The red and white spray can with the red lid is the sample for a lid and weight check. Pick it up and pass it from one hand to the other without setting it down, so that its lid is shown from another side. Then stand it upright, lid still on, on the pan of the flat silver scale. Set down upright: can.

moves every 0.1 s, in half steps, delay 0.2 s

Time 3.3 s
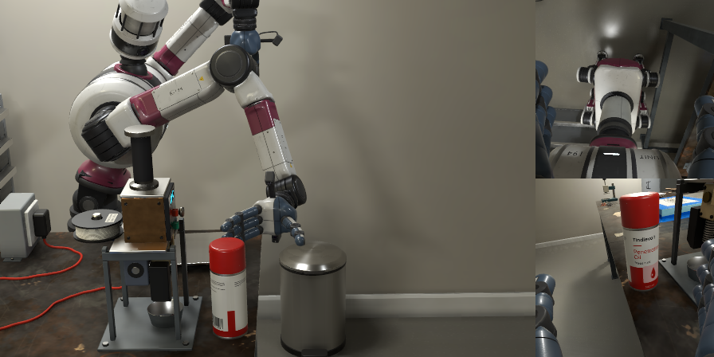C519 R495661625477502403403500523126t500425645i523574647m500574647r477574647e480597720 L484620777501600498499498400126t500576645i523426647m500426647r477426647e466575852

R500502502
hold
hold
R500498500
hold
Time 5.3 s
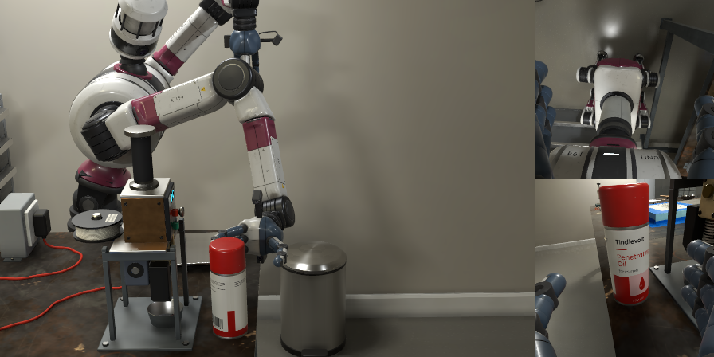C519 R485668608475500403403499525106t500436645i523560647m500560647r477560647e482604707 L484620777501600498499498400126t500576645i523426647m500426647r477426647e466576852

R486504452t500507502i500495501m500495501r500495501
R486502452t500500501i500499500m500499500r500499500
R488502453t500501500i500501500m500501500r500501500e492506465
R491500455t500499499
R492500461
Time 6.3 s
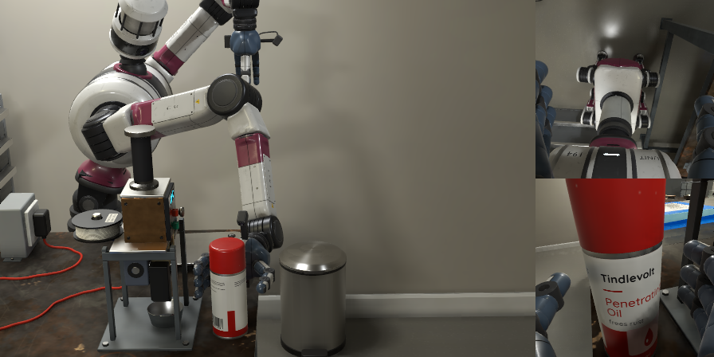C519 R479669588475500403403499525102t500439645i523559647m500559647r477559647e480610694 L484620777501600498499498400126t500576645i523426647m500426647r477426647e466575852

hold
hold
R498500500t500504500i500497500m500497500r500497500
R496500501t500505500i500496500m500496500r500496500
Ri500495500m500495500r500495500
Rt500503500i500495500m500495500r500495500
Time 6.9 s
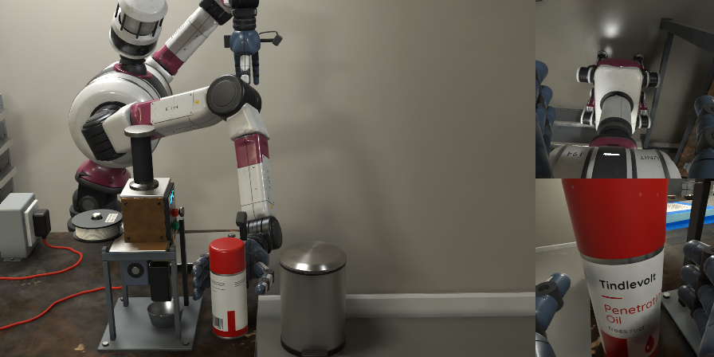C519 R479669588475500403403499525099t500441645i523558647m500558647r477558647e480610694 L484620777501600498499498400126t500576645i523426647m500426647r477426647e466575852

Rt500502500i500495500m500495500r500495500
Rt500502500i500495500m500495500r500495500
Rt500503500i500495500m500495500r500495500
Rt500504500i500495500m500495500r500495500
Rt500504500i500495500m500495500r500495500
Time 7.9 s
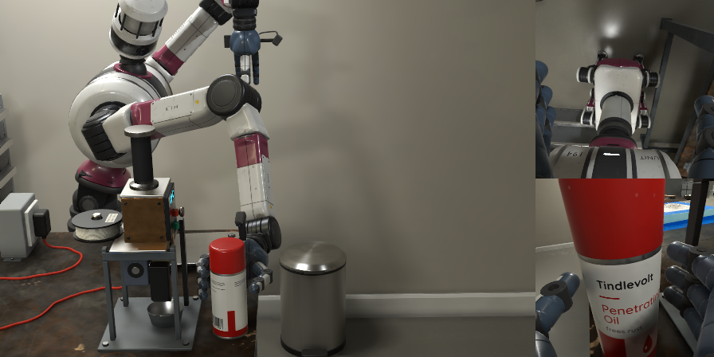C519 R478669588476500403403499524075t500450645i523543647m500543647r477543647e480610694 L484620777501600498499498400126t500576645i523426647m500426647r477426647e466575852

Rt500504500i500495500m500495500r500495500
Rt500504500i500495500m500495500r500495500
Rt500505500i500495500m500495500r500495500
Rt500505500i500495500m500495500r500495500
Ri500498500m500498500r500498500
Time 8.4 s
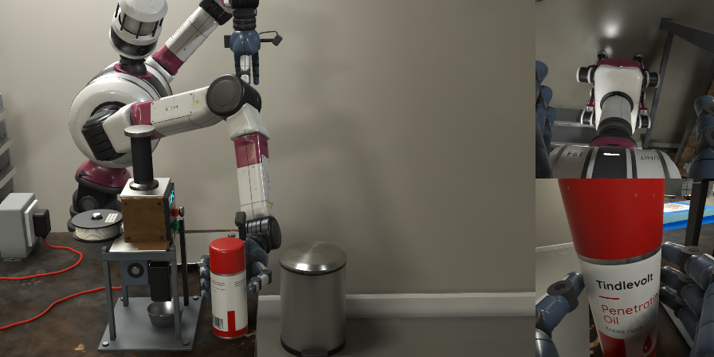C519 R478669588475500403403499525064t500455645i523537647m500537647r477537647e480610694 L484620777501600498499498400126t500576645i523426647m500426647r477426647e466575852

Rt500515499i500494499m500494499r500494499
Rt500525496i500489498m500489498r500489498
Rt500528494i500486497m500486497r500486497
Rt500528494i500484497m500484497r500484497
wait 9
R500494500
R500486500
R500474500
R502468502
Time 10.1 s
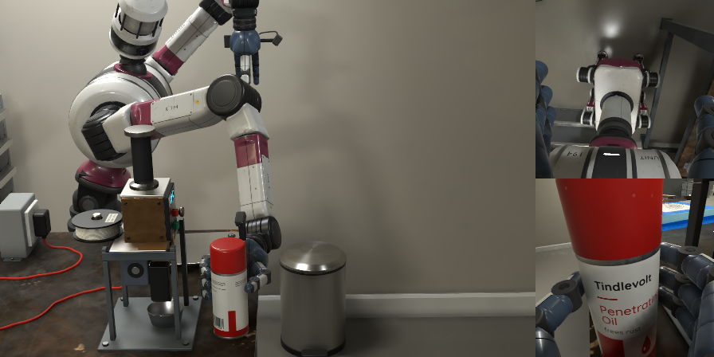C519 R478668588476500403403499524059t500458645i523535647m500535647r477535647e480609694 L484620777501600498499498400126t500576645i523426647m500426647r477426647e466575852

R505466503
R507466505
R509466505e491474506
R509470505e490476504
R507478505
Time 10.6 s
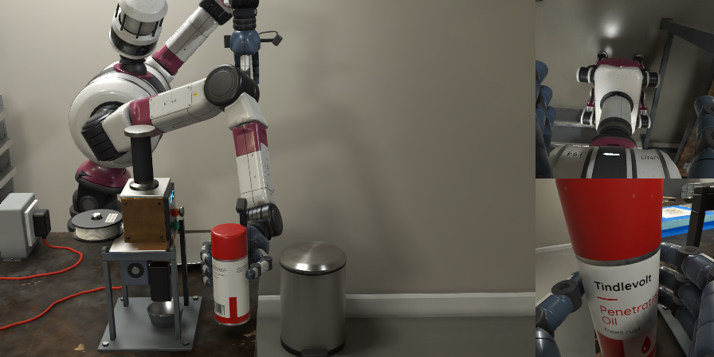C519 R480660588476500403403499524059t500458645i523535647m500535647r477535647e478602696 L484620777501600498499498400126t500576645i523426647m500426647r477426647e466575852

R507486505
hold
hold
R500498500
hold
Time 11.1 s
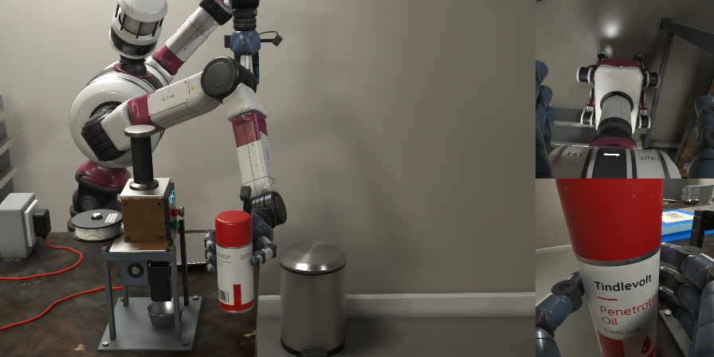C519 R481656589476500403403499524059t500458645i523535647m500535647r477535647e477600697 L484620777501600498499498400126t500576645i523426647m500426647r477426647e466575852

Lt500499500i500501500m500501500r500501500
R502500502 L502502500
R503498504500498500500 L502502500500502498500t500499500
R505498507500496500500 L504504499497502496500t500496502i500502501m500502501r500502501
R510496511500496500500 L506506499495502495500t500498500i500502500m500502500r500502500
R515498516500494500500 L508508499493504493500t500495502i500503501m500503501r500503501
R517500519500492500500 L510510498492504491500t500499499i500502499m500502499r500502499
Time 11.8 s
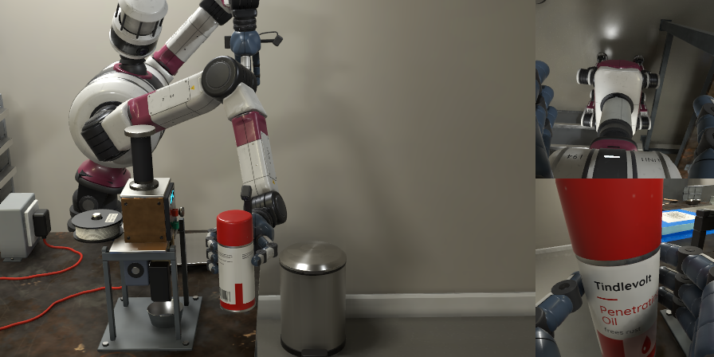C519 R482656590477500403403499523059t500458645i523535647m500535647r477535647e478600698 L485620777503600497498497400126t500573646i523428647m500428647r477428647e466576853

R520498523500490500500 L512512496490506489500t500496502i500502501m500502501r500502501
R524496524500490500500 L514514496488506488500t500500498i500501499m500501499r500501499
R528496526500488500500 L515516495488508488500t500496501i500502501m500502501r500502501
R529496528500486500500 L517516495488508486500t500500498i500501499m500501499r500501499
R532496533500484500500e500490524 L519516493485510484500t500497500i500501500m500501500r500501500
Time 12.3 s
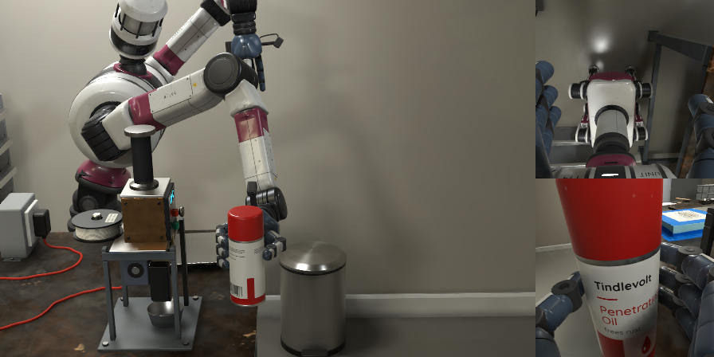C519 R488656596485500401401499515059t500458645i523535647m500535647r477535647e479599704 L488624776511599488493489401121t500570646i523431647m500431647r477431647e466578858

R532498537500484500500 L519514493483510482500t500491502i500505501m500505501r500505501
R533496543500484500500 L523516490483510482500t500499500i500501500m500501500r500501500
R534494545500484500500 L525516492483512481500t500495502i500503501m500503501r500503501
R536494547500482500500 L527518492481514481500t500502499i500499499m500499499r500499499
R537494551500480500500e496486535 L527518492478514479500t500495500i500502500m500502500r500502500
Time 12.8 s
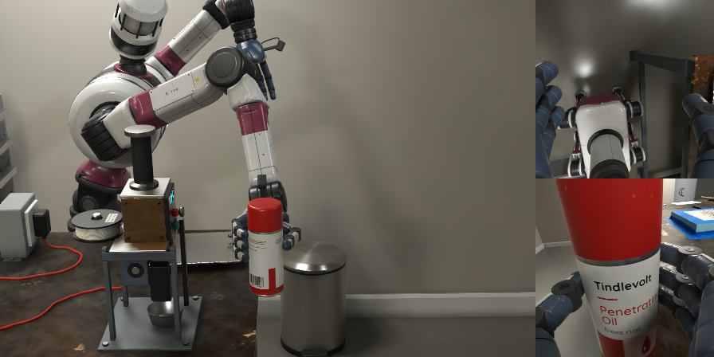C519 R497655605500500400400498500059t500458645i523535647m500535647r477535647e479596713 L494628773524593474481478404113t500565647i523435648m500435648r477435648e468582866

R537494553500480500500e494486537 L531522491478514479500t500501499i500499500m500499500r500499500
R535494555500480498500e494488537 L533522491478514479500t500493501i500504501m500504501r500504501
R534494561500478498500e493488542 L533522491476516480500t500502499i500499500m500499500r500499500
R533498564500478500500e493490542 L533526491476516480500t500494500i500503500m500503500r500503500
R535496563500478500500e490488540 L533526491476516478500t500504499i500497499m500497499r500497499
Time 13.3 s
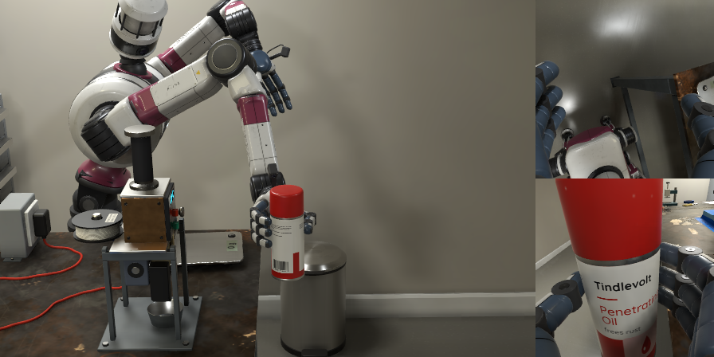C519 R506654619518500402402499482059t500458645i523535647m500535647r477535647e478593723 L503633770535581453464465413108t500561647i523436648m500436648r477436648e470590875

R532496562500476500500e489488534 L533524489474516478500t500494500i500502500m500502500r500502500
R531494564500476500500e488488536 L533524491472516480500t500503498i500500499m500500499r500500499
R531492568500476500500e485486533 L533526493474518480500t500498500i500501500m500501500r500501500
R532494572500476500500e482478513 L533528493474518480500t500489501i500506501m500506501r500506501
R532496572500476500500e481472507 L533528491474518480500t500501500i500500499m500500499r500500499
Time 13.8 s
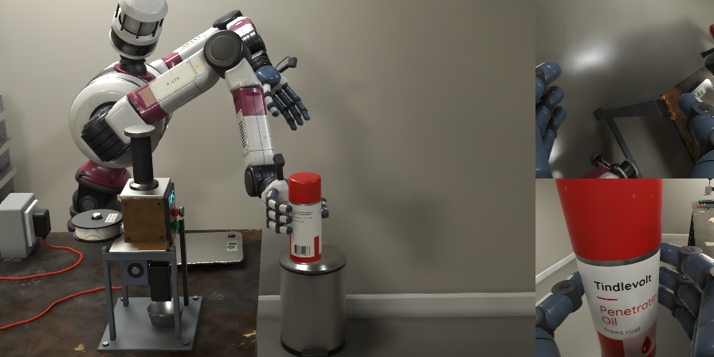C519 R516653638540500408409499460059t500458645i523535647m500535647r477535647e475590733 L513640766539558429442456432106t500560646i523437647m500437647r477437647e473604884

R528498570500476500500e483478507 L531530493474518480500t500496500i500502500m500502500r500502500
R524498573500476500500e482476499 L532528497474520480500t500505498i500500499m500500499r500500499
R522496575500476500500e483480505 L530528495476520480500t500501499i500501500m500501500r500501500
R522496573500476500500e482478503 L527528492479520481500t500493501i500505501m500505501r500505501
R518494564500480500500e485478492 L518526487481520483500t500499500i500501500m500501500r500501500e503446471
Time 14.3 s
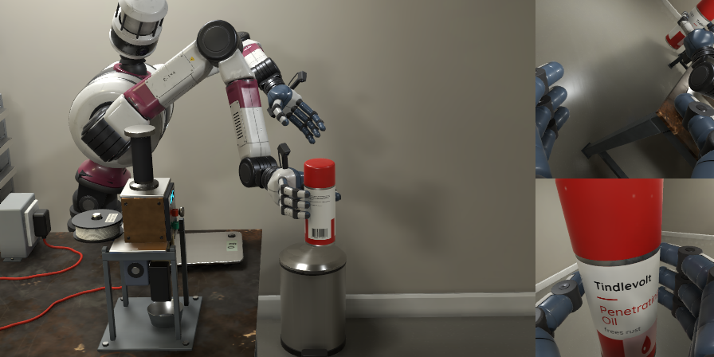C519 R523653655557500418418499443059t500458645i523535647m500535647r477535647e470583735 L521646763534536413425455452100t500557646i523440647m500440647r477440647e475620889

R513498553500484500500e489486496 L522520496485514484500t500494500i500503500m500503500r500503500e499402456
R511498545500486500500e491492508 L527512504490510485500t500506499i500499499m500499499r500499499e502430459
R513500557500484500500e492490499 L527516504488512486500e511482470
R516498572500480500500e489484492 L526522500487518482500e522510470
R514496577500478500500e486486500 L523522494489522480500
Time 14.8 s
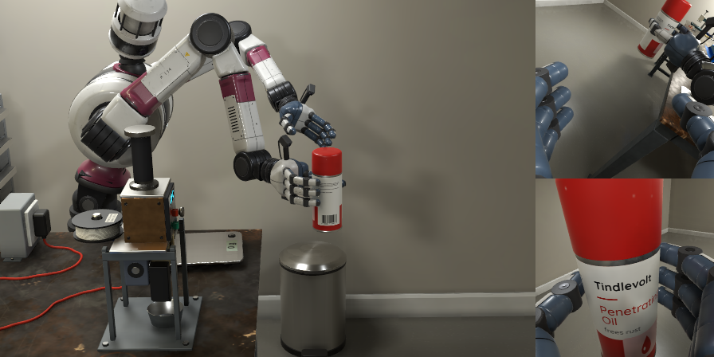C519 R528652673571500430430499429059t500458645i523535647m500535647r477535647e466580736 L527652762524517404412462471098t500557646i523442647m500442647r477442647e477607880

R512496577500478500500e489488494 L523520494489522480500
R512496577500478500500e489486494 L526518496489520482500
R510498573500478500500e491492506 L528518496491520481500
R507498570500480500500e494496499 L527516494493520483500
R505498568500482500500e494490487 L528514496493518485500
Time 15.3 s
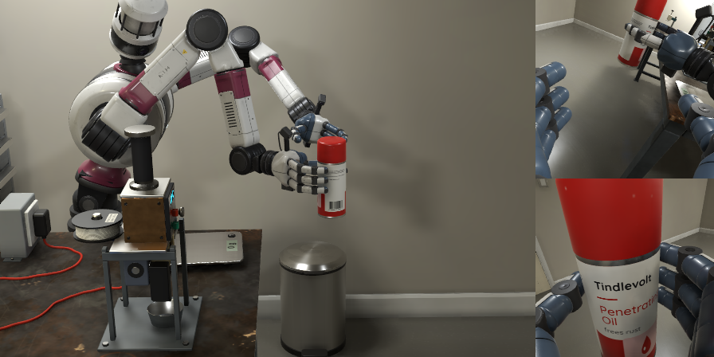C519 R532652693583500445445499417059t500458645i523535647m500535647r477535647e463576736 L534657760506505400403477493101t500560645i523441647m500441647r477441647e483613870

R502498564500482500500e495494495 L525512494493516485500
R502498561500482498500e496498511 L523512494495514485500
R501498559500484500500e495498507 L520512497496514486500
R503500554500486500500e500496486 L518514499496512490500
R502498548500486500500e500496486 L516510499497510492500
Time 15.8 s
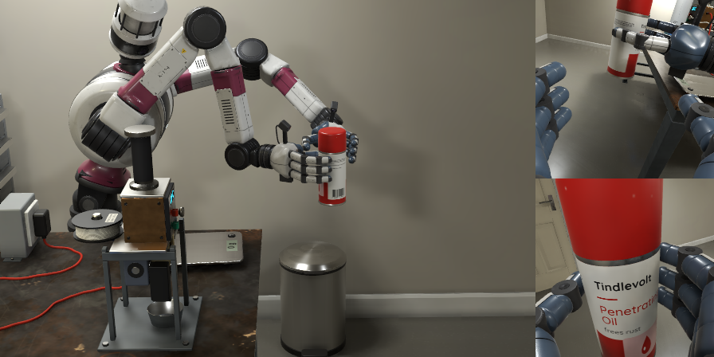C519 R533652710591500458458499409059t500458645i523535647m500535647r477535647e462575736 L540660758491500400401491509101t500560645i523441647m500441647r477441647e488621859

R499498545500486500500e498498500 L512510500499510492500
R499496543500488500500e494496511 L510510500499508494500
R500500536500490500500e498500511 L506512501499508496500
R501500530500492500500e500502502 L506510499497506496500
R500500524500494500500e503502491 L506506501499504496500
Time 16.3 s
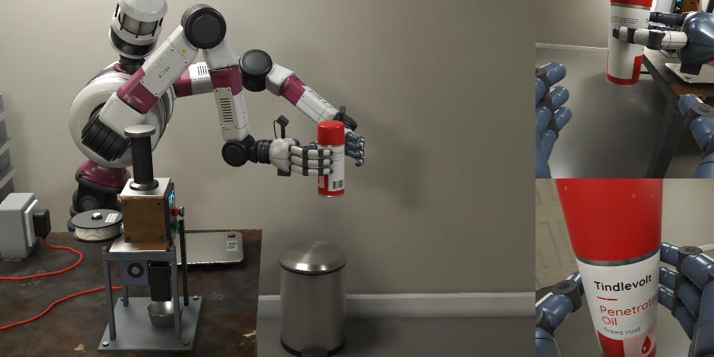C519 R533651721595500468468499405059t500458645i523535647m500535647r477535647e461574736 L543663758483499402402497517101t500560645i523441647m500441647r477441647e490628852

R499498516500496500500e504502485 L502506502500502498500
R500498512500496500500e505502481 L502506502500502500500
Re502498486
hold
hold
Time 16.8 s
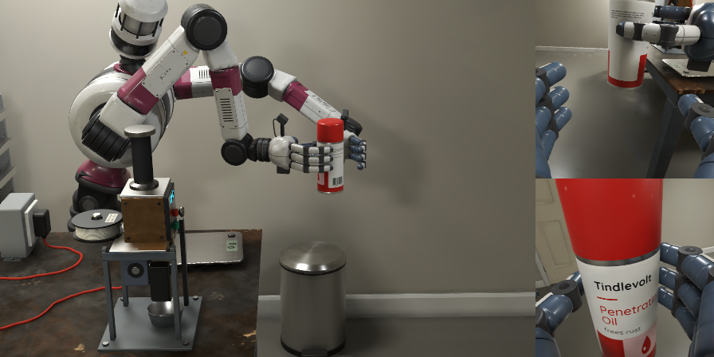C519 R533651726596500472472499404059t500458645i523535647m500535647r477535647e462574733 L544665759479499402402498521101t500560645i523441647m500441647r477441647e490630850

hold
L497498494
L496498488
L495500481
L494500475
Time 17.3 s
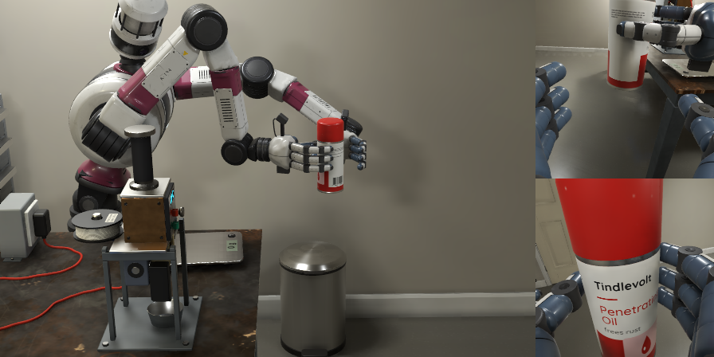C519 R533651726596500472472499404059t500458645i523535647m500535647r477535647e462574733 L543665758479499402402498521101t500560645i523441647m500441647r477441647e490630850

L493500467
L492498461
L491500457
L491500455
L490500451
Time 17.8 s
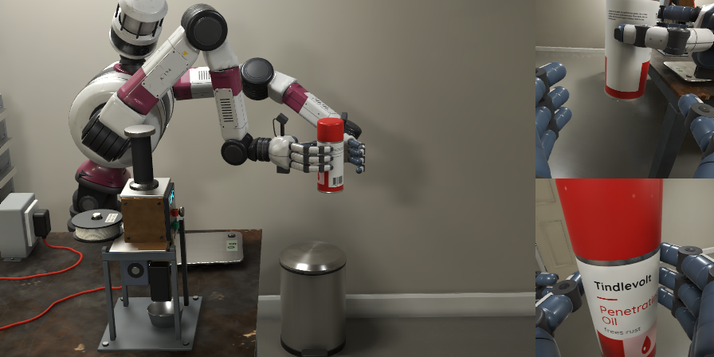C519 R533651726596500472472499404059t500458645i523535647m500535647r477535647e462574733 L542665749479499402402498521101t500560645i523441647m500441647r477441647e491630845

L490500449
L488500451
L488500453
L491500457
L491500459
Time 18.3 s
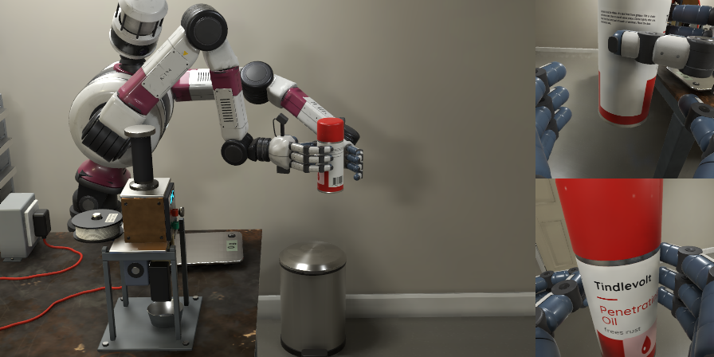C519 R533651726596500472472499404059t500458645i523535647m500535647r477535647e462574733 L538665735479499402402498521101t500560645i523441647m500441647r477441647e491632837

L494498464
L495498470
L497500480
L498500488
L499500494
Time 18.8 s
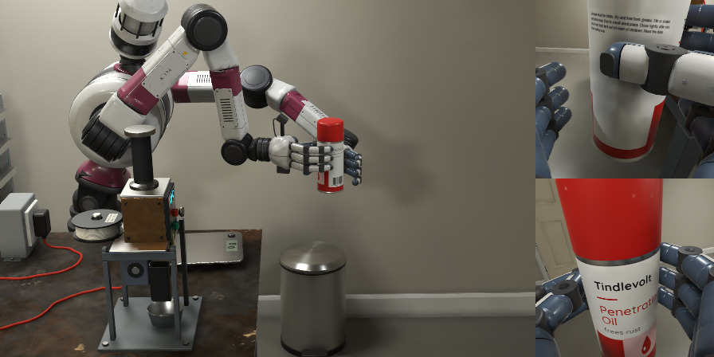C519 R533651726596500472472499404059t500458645i523535647m500535647r477535647e462574733 L537665727479499402402498521101t500560645i523441647m500441647r477441647e490633831

hold
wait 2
Lt500494500i500505500m500505500r500505500
hold
Li500505500m500505500r500505500
Lt500498500i500505500m500505500r500505500
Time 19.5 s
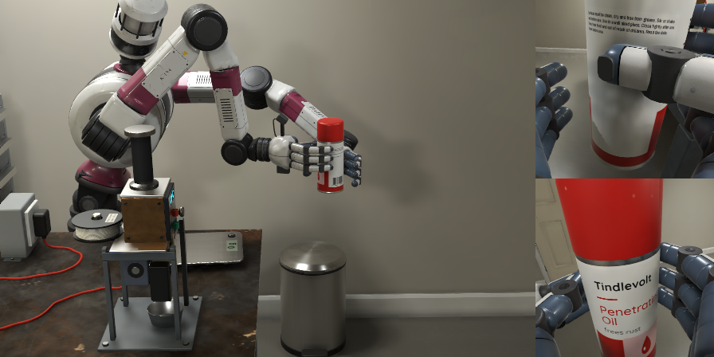C519 R533651726596500472472499404059t500458645i523535647m500535647r477535647e462574733 L537665726479499402402498521095t500557645i523444647m500444647r477444647e490633830

Li500505500m500505500r500505500
Lt500499500i500505500m500505500r500505500
Lt500497500i500505500m500505500r500505500
Lt500496499i500505500m500505500r500505500
Lt500496500i500505500m500505500r500505500
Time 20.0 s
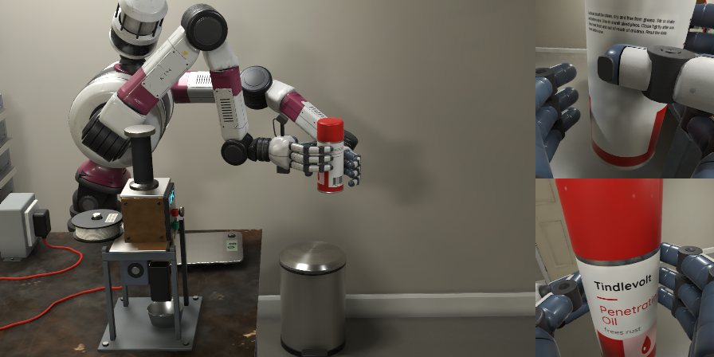C519 R533651726596500472472499404059t500458645i523535647m500535647r477535647e462574733 L537665726479499402402498521084t500554645i523452646m500452646r477452646e490633830

Lt500496500i500505500m500505500r500505500
Lt500496500i500505500m500505500r500505500
Lt500495500i500505500m500505500r500505500
Lt500495500i500505500m500505500r500505500
Lt500496500i500505500m500505500r500505500
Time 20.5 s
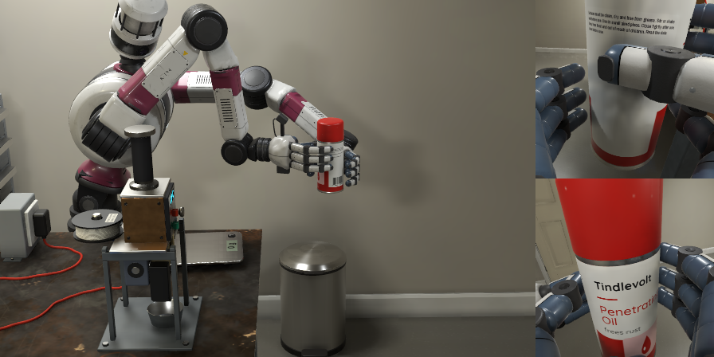C519 R533651726596500472472499404059t500458645i523535647m500535647r477535647e462574733 L537665726479499402402498521073t500549645i523458646m500458646r477458646e490633830

Lt500496500i500505500m500505500r500505500
Lt500495500i500505500m500505500r500505500
Lt500495500i500505500m500505500r500505500
Lt500495500i500505500m500505500r500505500
Lt500494500i500502500m500502500r500502500
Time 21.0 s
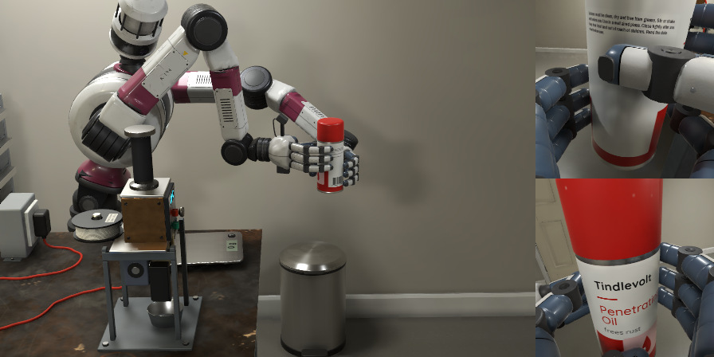C519 R533651726596500472472499404059t500458645i523535647m500535647r477535647e462574733 L537665726479499402402498521061t500544645i523465647m500465647r477465647e490633830

Lt500483498i500507499m500507499r500507499
Lt500472494i500513497m500513497r500513497
Lt500471493i500515497m500515497r500515497
Lt500470493i500517497m500517497r500517497
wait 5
R500500500t500514498i500492499m500492499r500492499
Rt500501500i500499500m500499500r500499500
Rt500499500i500502500m500502500r500501500
Rt500498500i500503500m500503500r500503500
Rt500497500i500504500m500504500r500504500
Rt500493500i500510500m500510500r500511500
Rt500487500i500515500m500515500r500515500
Rt500491500i500512500m500512500
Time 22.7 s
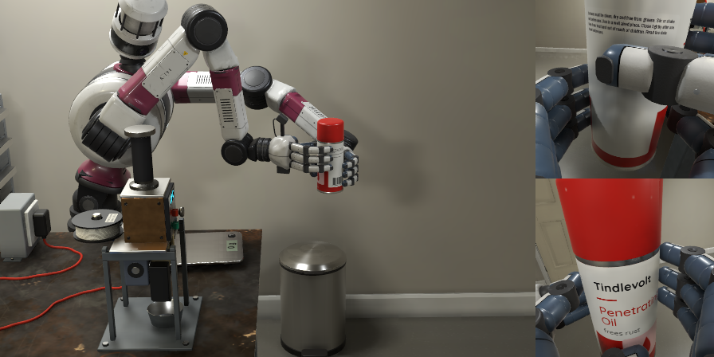C519 R533651726596500472472499404069t500454645i523540647m500540647r477540647e462574733 L537665726479499402402498521058t500541645i523466647m500466647r477466647e490633830

Rt500496500
hold
hold
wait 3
R496500503
R492500503
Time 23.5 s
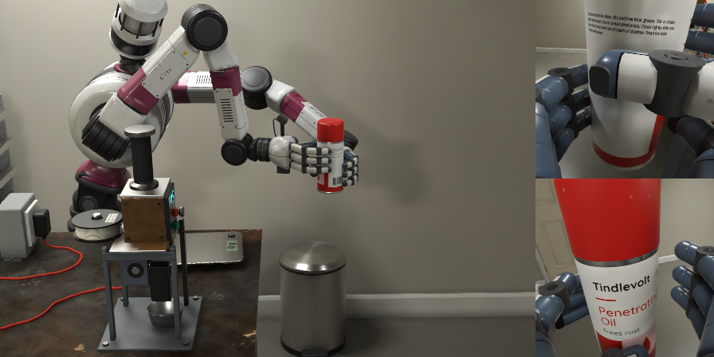C519 R533651726596500472472499404088t500446645i523552647m500552647r477552647e462574733 L537665726479499402402498521058t500541645i523466647m500466647r477466647e490633830

R488498504
R485498505
R481496505
R477494506
R475492506e492494499
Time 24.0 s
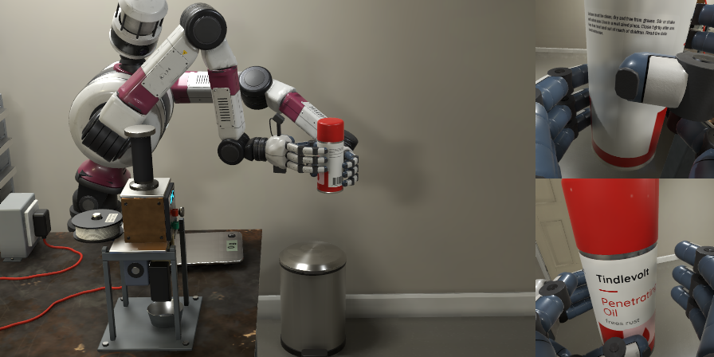C519 R529651727596500472472499404088t500446645i523552647m500552647r477552647e461574734 L537665726479499402402498521058t500541645i523466647m500466647r477466647e490633830

R475490506
R479486505
R479480505
R479474505500502500500
R480468503500504500500e474476478
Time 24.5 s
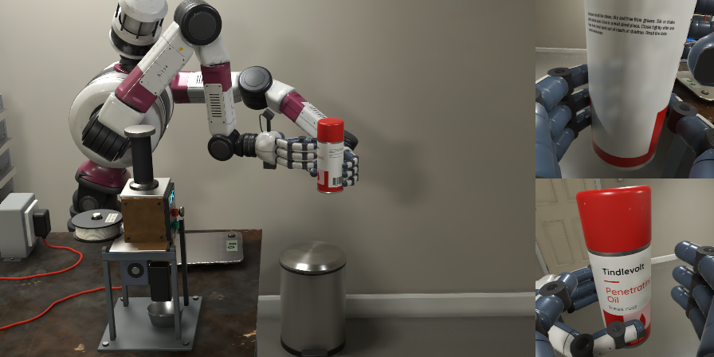C519 R524648728596500472472499404088t500446645i523552647m500552647r477552647e457570735 L537665726479499402402498521058t500541645i523466647m500466647r477466647e490633830

R486460500500508500500e475474459
R489452498500510500500t500497500i500504500m500504500r500504500e482480426
R493444495500514498500t500496500e490488400
R495440493500516500500t500497500e495500393
R499434492500516500500t500492500i500507500m500507500r500507500e492504400
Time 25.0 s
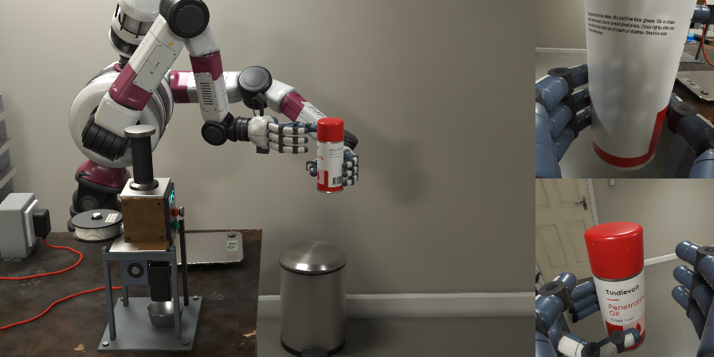C519 R520637729594500465465499406092t500445645i523554647m500554647r477555647e451565720 L537665726479499402402498521058t500541645i523466647m500466647r477466647e490633830

R498428490500514498500t500497500i500503500m500503500r500503500e491508408
R500426488500512498500t500490500i500510500m500510500r500510500e490514414
R504426485500510498500t500497500i500503500m500503500r500502500e488516425
R504428485500508498500t500490500i500509500m500510500r500509500e487516435
R502430486500506498500t500497500i500502500m500502500r500502500e487514443
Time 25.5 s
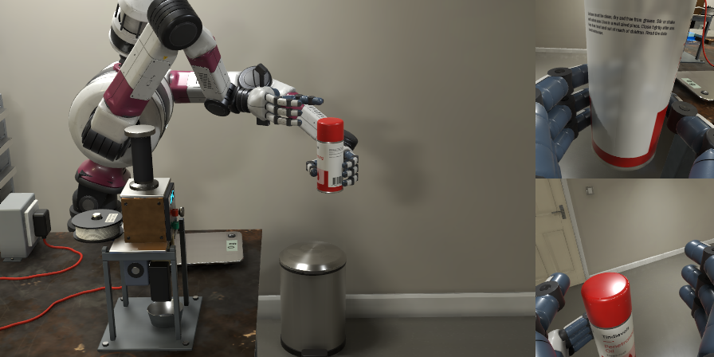C519 R520618726588501453453498412109t500436645i523563647m500563647r477563647e448567696 L537665726479499402402498521058t500541645i523466647m500466647r477466647e490633830

R502440488500504498500t500493501i500509500m500509500r500509500e488514453
R502450489t500497500i500502500m500502500r500502500e492514463
R503464493t500493499i500506499m500506499r500506499e494510475
R499474496r500503500e494504487
Re499504494
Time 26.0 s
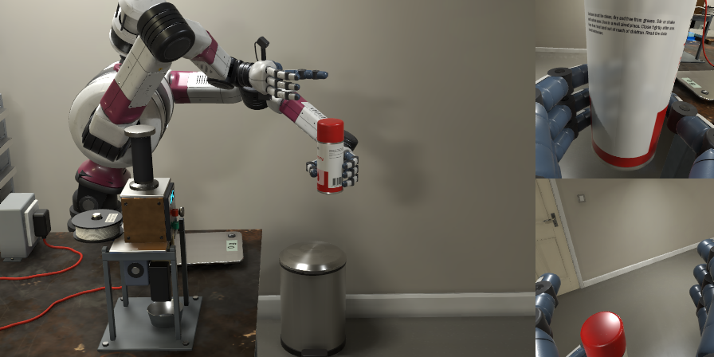C519 R520603722587500450450499413124t500429646i523570647m500571647r477570647e445570685 L537665726479499402402498521058t500541645i523466647m500466647r477466647e490633830

R502498500500500500500t500498500r500501500
Ri500501500
hold
hold
hold
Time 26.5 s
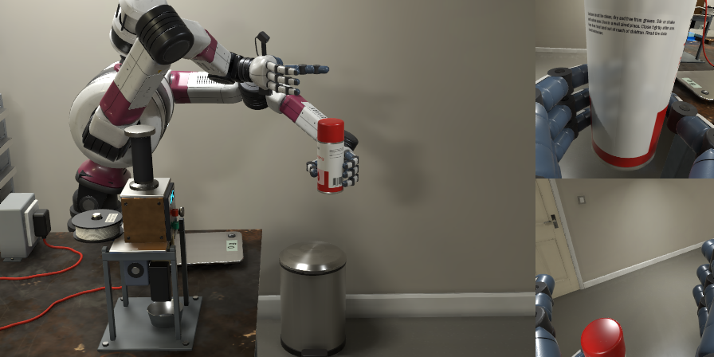C519 R520602722587500450450499413126t500424645i523574646m500574646r477574647e445571684 L537665726479499402402498521058t500541645i523466647m500466647r477466647e490633830

L496500499
L491498495
L484496488
L477498481
L469498473
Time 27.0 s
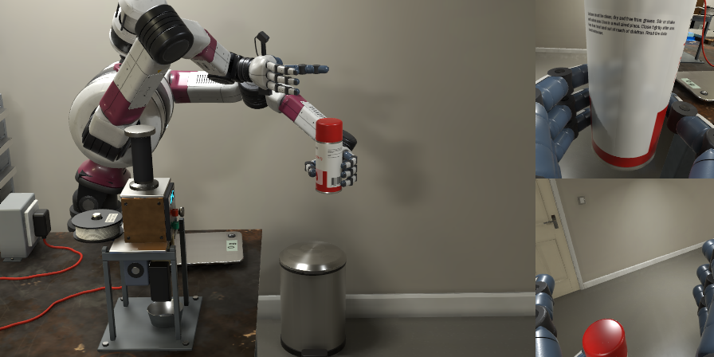C519 R520602722587500450450499413126t500424645i523574646m500574646r477574647e445570684 L535665725479499402402498521058t500541645i523466647m500466647r477466647e490632831

L462498468
L453496463
L447498462
L441498459
L436500456
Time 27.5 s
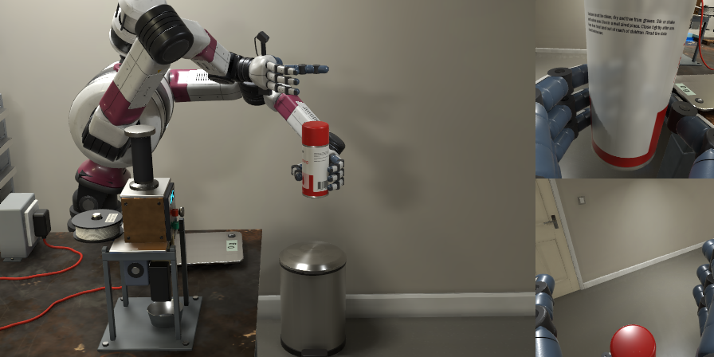C519 R520602722587500450450499413126t500424645i523574646m500574646r477574647e445570684 L525664716480499402402498521058t500541645i523466647m500466647r477466647e490630831

L431500452
L425502451e498500488
L423504450e497504484
L421504450
L421506452
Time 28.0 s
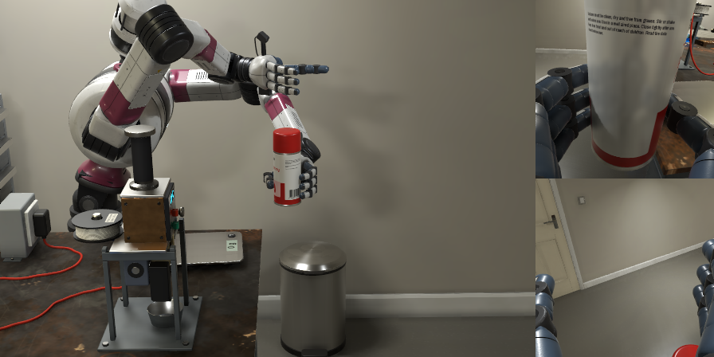C519 R520602722587500450450499413126t500424645i523574646m500574646r477574647e445570684 L504665702480499402402498520058t500541645i523466647m500466647r477466647e490630828

L420504456
L420504456
L422506456
L424506458
L427506461
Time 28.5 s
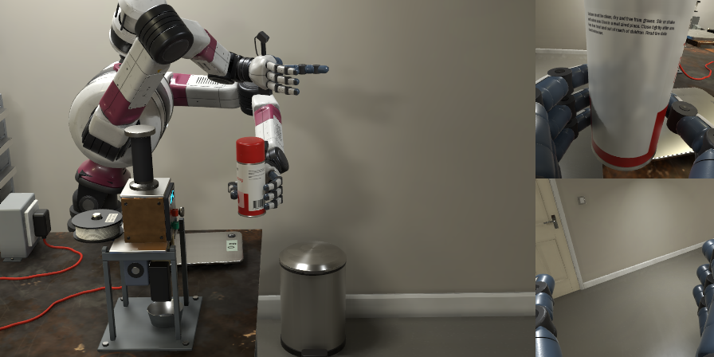C519 R520602722587500450450499413126t500424645i523574646m500574646r477574647e445570684 L483667690479499402402498521058t500541645i523466647m500466647r477466647e489640824

L434506466
L440508467
L447510472
L452510477
L461508482
